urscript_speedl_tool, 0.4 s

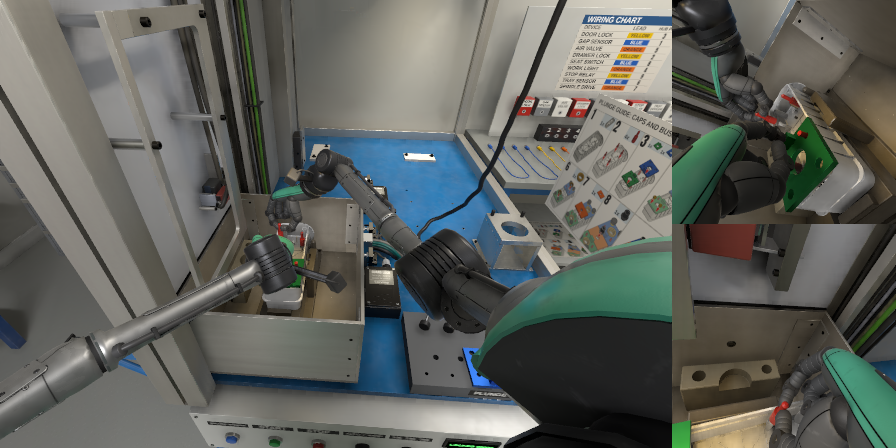R -128 468 597, -20 95 -25, -78 0 62, 0, tips 17 37 106, 20 54 109, 7 45 63, -10 43 56, -22 42 51. L -121 464 442, -32 93 18, -10 16 -98, 0, tips 33 -78 95, 29 -110 121, 5 -40 64, -10 -37 59, -22 -38 54. Base. Head -36 36. Camera 1436, 1 60 80, 100 -2 0

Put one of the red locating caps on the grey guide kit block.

speedl(in_tool([0.013, -0.120, -0.085, -0.01, -0.10, -0.09]), a=5) # right
rq_move(254) # right
set_thumb([-0.001, -0.011, 0.006]) # right
set_index([-0.002, 0.008, 0.006]) # right
set_middle([0.000, 0.000, 0.000]) # right
set_ring([0.000, 0.000, 0.000]) # right
set_little([0.000, 0.000, 0.000]) # right
speedl(in_tool([0.000, 0.000, 0.000, 0.00, 0.00, 0.00]), a=5) # left
rq_move(255) # left
set_thumb([0.000, 0.000, 0.000]) # left
set_index([0.000, 0.000, 0.000]) # left
set_middle([0.000, 0.000, 0.000]) # left
set_ring([0.000, 0.000, 0.000]) # left
set_little([0.000, 0.000, 0.000]) # left
set_base([0.000, 0.000, 0.000])
set_head([0.00, 0.00])
